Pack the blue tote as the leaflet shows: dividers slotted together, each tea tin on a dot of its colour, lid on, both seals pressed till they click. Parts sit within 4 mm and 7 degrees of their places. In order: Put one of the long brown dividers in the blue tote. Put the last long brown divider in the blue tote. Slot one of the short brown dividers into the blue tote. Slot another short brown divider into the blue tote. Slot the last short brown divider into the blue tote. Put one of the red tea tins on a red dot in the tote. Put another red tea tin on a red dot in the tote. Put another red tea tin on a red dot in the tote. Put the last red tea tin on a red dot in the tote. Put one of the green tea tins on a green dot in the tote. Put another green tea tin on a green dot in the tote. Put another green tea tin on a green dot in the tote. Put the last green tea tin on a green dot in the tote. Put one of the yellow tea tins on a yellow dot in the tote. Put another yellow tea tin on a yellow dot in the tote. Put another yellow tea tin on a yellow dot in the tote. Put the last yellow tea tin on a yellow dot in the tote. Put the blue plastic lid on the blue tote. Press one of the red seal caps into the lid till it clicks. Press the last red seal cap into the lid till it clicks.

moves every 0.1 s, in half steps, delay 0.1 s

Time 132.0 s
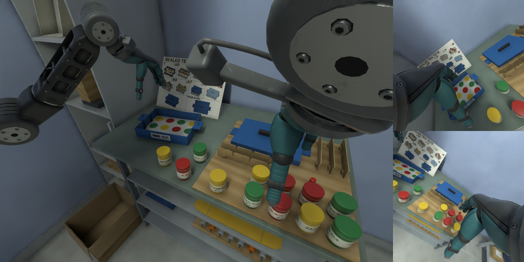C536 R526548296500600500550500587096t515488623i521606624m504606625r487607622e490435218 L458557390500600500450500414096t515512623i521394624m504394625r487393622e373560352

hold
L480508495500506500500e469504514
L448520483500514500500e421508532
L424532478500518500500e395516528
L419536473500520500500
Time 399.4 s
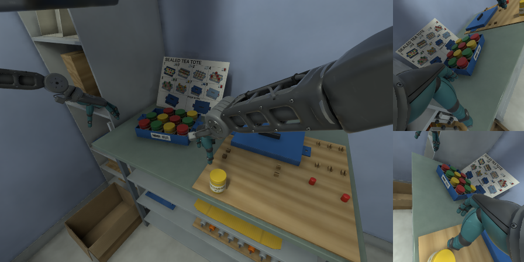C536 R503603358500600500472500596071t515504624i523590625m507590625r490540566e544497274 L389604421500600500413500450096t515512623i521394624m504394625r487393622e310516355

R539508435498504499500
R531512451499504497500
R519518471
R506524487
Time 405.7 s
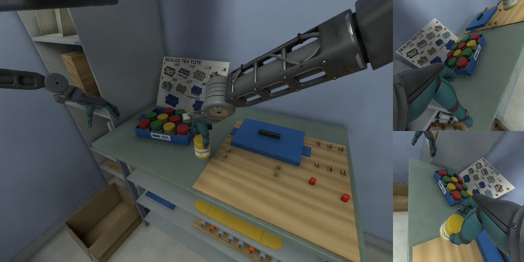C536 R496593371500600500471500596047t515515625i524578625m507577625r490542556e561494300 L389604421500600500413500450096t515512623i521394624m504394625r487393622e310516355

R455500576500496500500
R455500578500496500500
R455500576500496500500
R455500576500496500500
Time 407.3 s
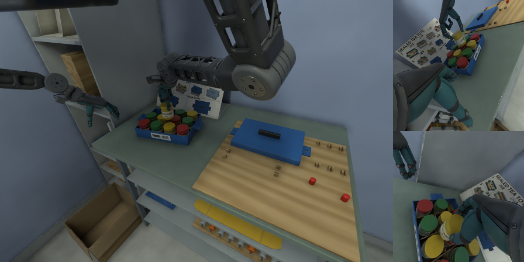C536 R457593437500600500459500591047t515515625i524578625m507577625r490542556e528531348 L389604421500600500413500450096t515512623i521394624m504394625r487393622e310516355

R455500578500496500500
R455500576
R456500574502496501500
R455500572502496501500
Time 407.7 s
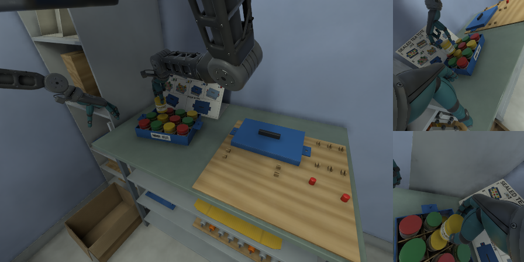C536 R449593451500600499458501591047t515515625i524578625m507577625r490542556e519531359 L389604421500600500413500450096t515512623i521394624m504394625r487393622e310516355

R462504564
R468512551500498500500
R482522531
R493524514
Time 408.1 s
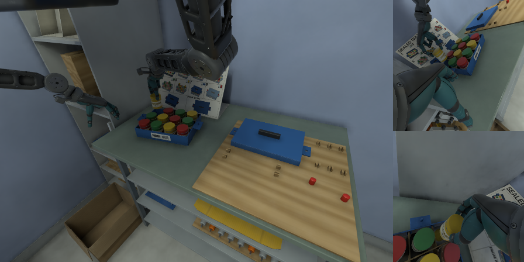C536 R441596464500600499455501589047t515515625i524578625m507577625r490542556e505527372 L389604421500600500413500450096t515512623i521394624m504394625r487393622e310516355

R499520502
Rt501516497m499493499r500501499
R500502500
hold
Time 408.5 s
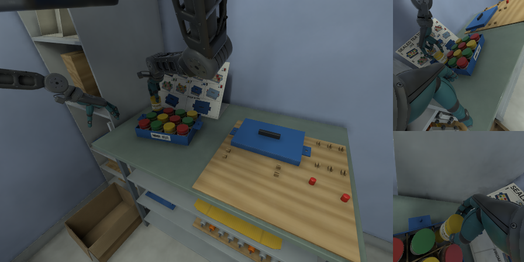C536 R441599464500600500455500590047t515516624i524578625m506578625r490543555e504528372 L389604421500600500413500450096t515512623i521394624m504394625r487393622e310516355

hold
hold
R498506499
R499514497
R499518497
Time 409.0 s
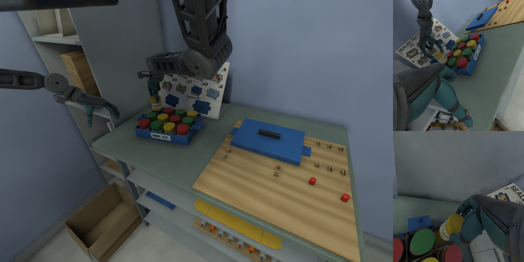C536 R440600464500600500455500590047t515516624i524578625m506578625r490543555e503528372 L389604421500600500413500450096t515512623i521394624m504394625r487393622e310516355

R499518497
R499522497
R501530498
R500532500
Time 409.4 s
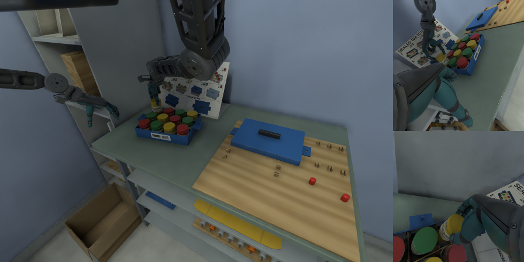C536 R441605464500600500456501590047t515516624i524578625m506578625r490543555e501528372 L389604421500600500413500450096t515512623i521394624m504394625r487393622e310516355

R499530502
R500528500
R500526500
R500522500
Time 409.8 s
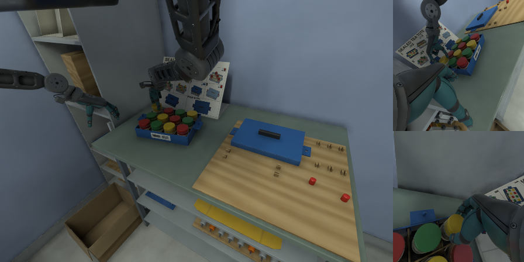C536 R440611464500600500455500590047t515516624i524578625m506578625r490543555e497528373 L389604421500600500413500450096t515512623i521394624m504394625r487393622e310516355

R500518500
R500514500
R500510500
hold
